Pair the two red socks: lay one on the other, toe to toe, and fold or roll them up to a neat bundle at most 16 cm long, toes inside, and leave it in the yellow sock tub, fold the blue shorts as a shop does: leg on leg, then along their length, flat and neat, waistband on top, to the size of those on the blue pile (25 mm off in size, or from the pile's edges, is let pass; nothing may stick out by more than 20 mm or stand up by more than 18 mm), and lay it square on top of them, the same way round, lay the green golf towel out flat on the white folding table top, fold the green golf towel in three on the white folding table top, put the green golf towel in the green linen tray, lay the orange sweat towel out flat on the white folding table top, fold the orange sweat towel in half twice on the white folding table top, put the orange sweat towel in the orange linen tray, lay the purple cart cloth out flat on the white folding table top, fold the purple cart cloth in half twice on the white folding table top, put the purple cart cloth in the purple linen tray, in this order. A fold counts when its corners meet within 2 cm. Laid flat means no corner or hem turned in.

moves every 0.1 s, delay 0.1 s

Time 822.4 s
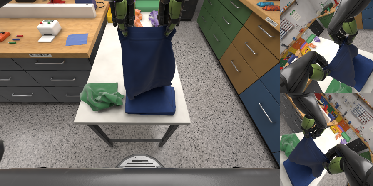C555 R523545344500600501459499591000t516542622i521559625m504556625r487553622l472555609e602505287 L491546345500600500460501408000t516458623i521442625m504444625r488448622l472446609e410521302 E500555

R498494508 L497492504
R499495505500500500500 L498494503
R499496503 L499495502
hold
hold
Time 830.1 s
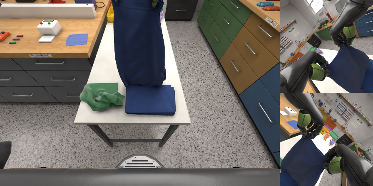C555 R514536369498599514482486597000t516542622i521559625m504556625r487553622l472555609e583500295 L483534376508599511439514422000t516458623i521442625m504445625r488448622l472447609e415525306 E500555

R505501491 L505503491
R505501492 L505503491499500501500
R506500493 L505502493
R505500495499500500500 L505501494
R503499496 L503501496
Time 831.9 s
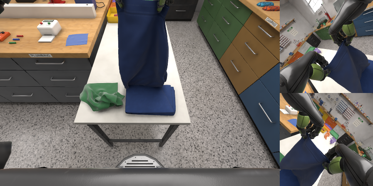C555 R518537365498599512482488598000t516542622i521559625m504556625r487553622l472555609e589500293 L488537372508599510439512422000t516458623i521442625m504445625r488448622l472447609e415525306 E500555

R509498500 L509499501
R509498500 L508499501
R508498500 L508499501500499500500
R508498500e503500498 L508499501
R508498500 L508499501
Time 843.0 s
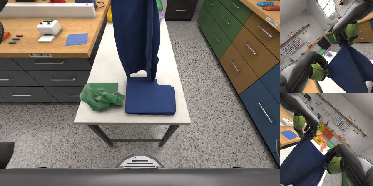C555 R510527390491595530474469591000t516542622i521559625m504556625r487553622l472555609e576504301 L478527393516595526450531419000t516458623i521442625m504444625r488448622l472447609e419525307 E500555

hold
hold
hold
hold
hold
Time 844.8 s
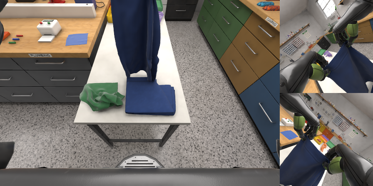C555 R510527390491595530474469591000t516542622i521559625m504556625r487553622l472555609e576504301 L478527393516595526450531419000t516458623i521442625m504444625r488448622l472447609e419525307 E500555

hold
hold
hold
hold
hold
hold
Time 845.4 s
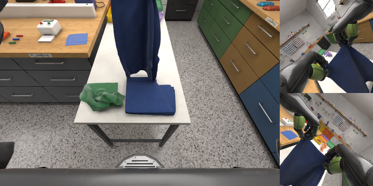C555 R510527390491595530474469591000t516542622i521559625m504556625r487553622l472555609e576504301 L478527393516595526450531419000t516458623i521442625m504444625r488448622l472447609e419525307 E500555

hold
hold
hold
hold
R501498497499498500500 L502498497499500501500
R502497496498497499500 L503497495498500502500
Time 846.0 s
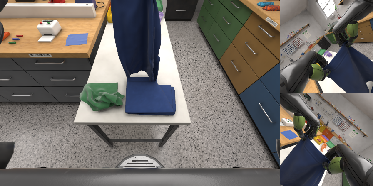C555 R510527390491595530474469591000t516542622i521559625m504556625r487553622l472555609e576504301 L478527393516595526450531419000t516458623i521442625m504444625r488448622l472447609e419525307 E500555

R503496495496497498500 L505496493497501502500
R503495494495496498500 L507496491496501502500
R503495494494495498500 L508495490495500503500
R503495493493494498500 L508495490494500504500
R502495493493494497500 L508495490494501504500
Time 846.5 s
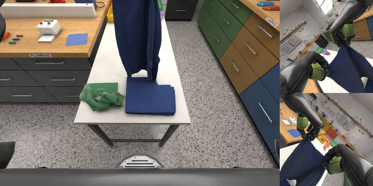C555 R511526388492597522466477591000t516542622i521559625m504556625r487553622l472555609e575505302 L480526390512597520449523417000t516458623i521442625m504445625r488448622l472447609e423522308 E500555

R502494493494494497500 L507495490495501504500
R502494493494494497500 L507496490495500504500
R503495493494494497500 L507496490494500504500
R502496493495495498500 L507496491495500503500
R502496494496496498500 L505497492496500503500
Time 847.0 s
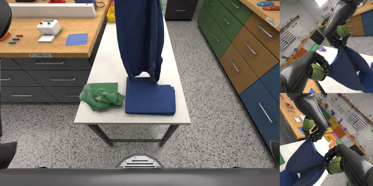C555 R512524384496600509455490589000t516542622i521559625m504556625r487553622l472555609e570506303 L484524385505600508447510416000t516458623i521442625m504445625r488448622l472447609e430517308 E500555

R501497495497497498500 L504497494497500502500
R500497496498498499500 L503497496498500501500
L501498497
hold
hold
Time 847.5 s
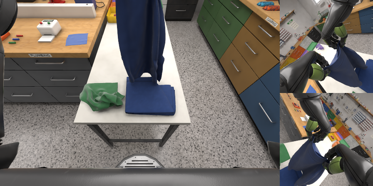C555 R513523383498600503450496587000t516542622i521559625m504556625r487553622l472555609e567506304 L486524383502600503446504416000t516458623i521442625m504445625r488448622l472447609e434515308 E500555

hold
hold
hold
hold
hold
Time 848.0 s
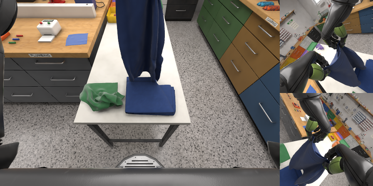C555 R513523383498600503451496587000t516542622i521559625m504556625r487553622l472555609e567506304 L486524383502600503446504416000t516458623i521442625m504445625r488448622l472447609e434515308 E500555

hold
hold
hold
hold
hold
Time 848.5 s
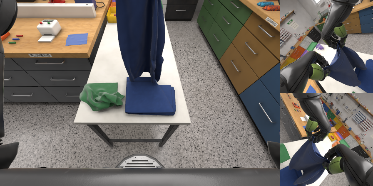C555 R513523383498600503451496587000t516542622i521559625m504556625r487553622l472555609e567506304 L486524383502600503446504416000t516458623i521442625m504445625r488448622l472447609e434515308 E500555

hold
hold
hold
hold
hold
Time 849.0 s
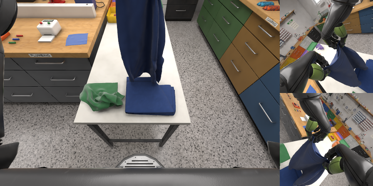C555 R513523383498600503451496587000t516542622i521559625m504556625r487553622l472555609e567506304 L486524383502600503446504416000t516458623i521442625m504445625r488448622l472447609e434515308 E500555

hold
R502499501501500500500 L500499501501500499500
R505499505503501501500 L501499505503499498500
R507499509504502502500 L502500508504497498500e501500501
R508499512505502503500 L503499511505496497500
R509499514507502504500 L504498513507496496500
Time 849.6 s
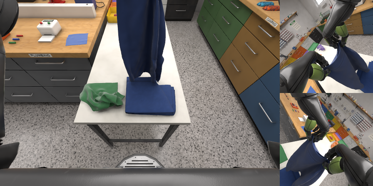C555 R514524385497600507452493587000t516542622i521559625m504556625r487553622l472555609e569507304 L486524386504600507448508415000t516458623i521442625m504445625r488448622l472447609e434515308 E500555

R509499515507502504500 L504500514507496496500
R510499515507502504500e504505501 L504499514507496496500
R509500514508502503500 L504499514507496496500
R509499514508502503500 L504499514508496497500
R509500515507502504500 L505499515508497497500
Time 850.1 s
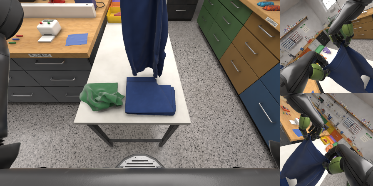C555 R519524395491598520456478587000t516542622i521559625m504556625r487553622l472555609e573509304 L488524395510598520456522413000t516458623i521442625m504444625r488448622l472447609e434517309 E500555

R509500516508502504500 L506499515507498496500
R508501516508502504500 L505499515507497496500
R508501515508502503500 L505500515508497496500
R509500515508502503500 L505501515509498497500
R508501515508502504500 L506501515509498497500
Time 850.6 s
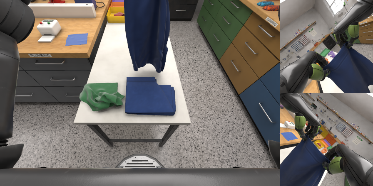C555 R523525405485593534461463585000t516543622i521559625m504556625r487553622l472555609e576513306 L492524405515593533462537415000t516458623i521442625m504444625r488448622l472447609e437520310 E500555

R509502516509502504500 L507501515509498496500
R509504516509502504500 L508502516509498496500
R509504516509502504500 L508503516509498496500
R509505516508502503500 L508505515508499497500
R508505514508501503500 L506505514508499497500
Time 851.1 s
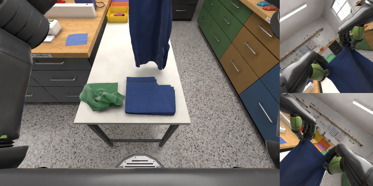C555 R528527416480585548467448579000t516543622i521559625m504556625r487553622l472555609e579519308 L496525416520585549468552421000t516457623i521442625m504444625r488448622l472447609e441525312 E500555

R506506512507501503500 L506505512507498497500
R505507510506502502500e496510505 L505506510506498497500
R504510509506501502500e496509504 L505509509506499498500
R504513507505501502500e497512505 L504513508505499498500
R504514505504501501500 L503514506504499499500e509508502
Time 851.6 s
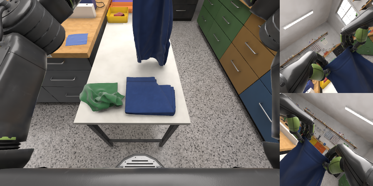C555 R531531424477578559472437572000t516543622i521559625m504556625r487553622l472555609e579524310 L500529424522578559473563427000t516457623i521442625m504444625r488448622l472447609e446530314 E500555

R503512504503501501500 L502512503503499499500e506506501
R501509501 L501509500
R500507499501500500500 L500507498501500499500
R499501497
L498499496
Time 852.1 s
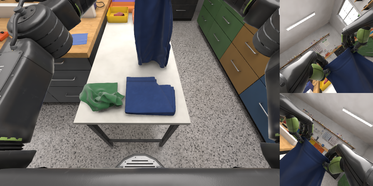C555 R533537428477575562474433570000t516543622i521559625m504556625r487553622l472555609e579529311 L502536428523574563475567430000t516457623i521442625m504444625r488448622l472447609e448533314 E500555

hold
hold
hold
hold
R498499496
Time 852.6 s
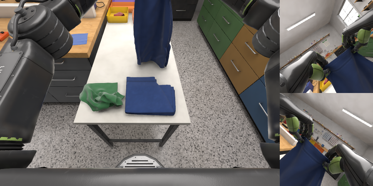C555 R533538428477575562474433570000t516543622i521559625m504556625r487553622l472555609e579529311 L501536428523574563475567430000t516457623i521442625m504444625r488448622l472447609e448533315 E500555

R497499495 L498499494
hold
hold
L499499496
hold
